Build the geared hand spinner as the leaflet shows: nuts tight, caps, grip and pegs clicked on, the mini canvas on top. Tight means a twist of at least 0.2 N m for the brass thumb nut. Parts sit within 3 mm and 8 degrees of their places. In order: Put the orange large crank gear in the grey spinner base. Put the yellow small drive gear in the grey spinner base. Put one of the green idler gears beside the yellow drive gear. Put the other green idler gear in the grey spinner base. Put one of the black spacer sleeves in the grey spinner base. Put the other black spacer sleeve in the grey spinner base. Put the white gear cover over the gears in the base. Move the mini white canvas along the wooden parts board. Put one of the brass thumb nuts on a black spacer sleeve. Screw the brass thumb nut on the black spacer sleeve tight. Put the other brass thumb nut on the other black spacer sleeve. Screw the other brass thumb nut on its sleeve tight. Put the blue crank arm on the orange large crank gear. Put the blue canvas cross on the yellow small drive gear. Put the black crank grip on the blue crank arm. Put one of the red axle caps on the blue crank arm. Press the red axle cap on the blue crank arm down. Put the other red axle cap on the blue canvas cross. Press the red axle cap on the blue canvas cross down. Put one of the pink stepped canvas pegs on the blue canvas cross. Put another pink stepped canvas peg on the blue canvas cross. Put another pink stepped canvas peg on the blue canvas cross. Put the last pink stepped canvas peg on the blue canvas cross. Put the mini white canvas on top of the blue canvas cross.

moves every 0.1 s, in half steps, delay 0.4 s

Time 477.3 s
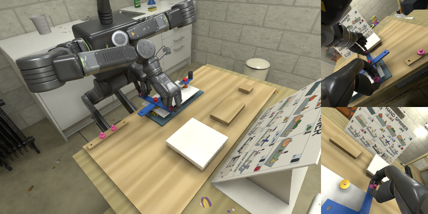C540 R503608379500600500572500431011t515535623i525558624m506563625r490543556l478541551e415554359 L473608405500600500428500570012t514466624i524440625m506439625r490457556l478458551e524547459

R500496503t501516495i498493498m500491497 Lt503481493i498510497m499509496
Rt500505498i499498499m500497499 Lt501493498i500503499m500503499
Rt500500499i500500499m500501500 Lt500501500i500499500m501499500
Rt500499500i500501500m500501500 Lt500501500i500499500m501498500
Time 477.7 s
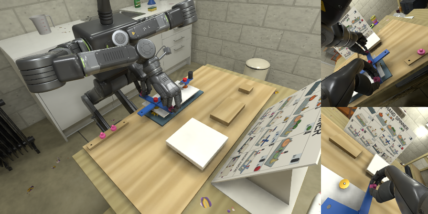C540 R503608378500600499572500431011t516535623i525559625m505563625r490543556l478541551e415554359 L473608405500600501428500570012t514466624i524439625m506439625r490457556l478458551e524546459

Rt500499500i500501500m500502500 Lt500501500i500498500m500498500
Rt500499500i500502500m500502500 Lt500502500i500498500m500498500
Rt500494500i500506500m500506500r500499501l500499501 Lt500506500i500494500m500494500r500501501l500501501
Rt500490500i500510500m501509500r500499502l501498503 Lt500510500i500491500m500491500r500501502
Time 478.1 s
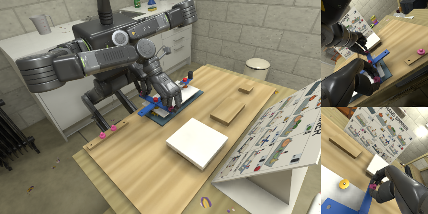C540 R503608378500600499572500431015t515533623i525560625m505565625r490543556l478541551e415554359 L473608405500600501428499570016t514468624i524438625m507437625r490457556l478458551e524546459

Rt500491501i499509501m501506500r500498506l501498505 Lt501508500i500494500m500494500r500502506l501502505
Rm501501500r500499504 Lr500501504l501501503
Rr500498507 Lr500503504l501501505
Rl500500502 Lr500501505l500501504
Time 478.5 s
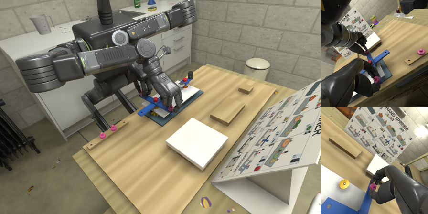C540 R503608378500600499572500431027t515527624i525567625m505571625r490543557l478540552e415554359 L473608405500600501428499570028t514474624i524431625m507431625r490458557l478459552e524546459

R500494503r500499503
R500474503r500500502l500500502 Li499499500r500499503
R494452500l500500502e492474506 Ll501500501
R472436489e463468500
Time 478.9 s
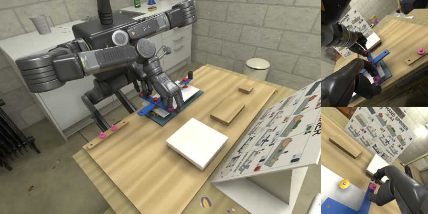C540 R503608378500600499572500431035t515522624i524572626m506572625r491540564l479539556e415554359 L473608405500600501428499570035t515478624i524429625m506429625r490460563l478461557e524546459

R445436476
R415452464 L499500501
R402468457
R395482453
